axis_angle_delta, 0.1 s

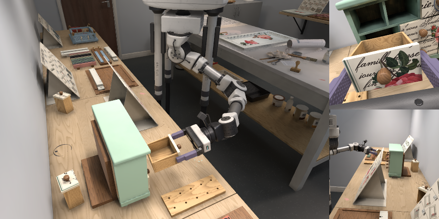R 811 95 148, 54 -82 -20, -84 -55 0, 100. Base. Camera 1406 208 718, -81 -20 -55, -24 97 0

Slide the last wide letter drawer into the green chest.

position: 0.3 -0.4 -0.2; rotation: -0.02 -0.68 0.73 0.2; gripper: 9.0
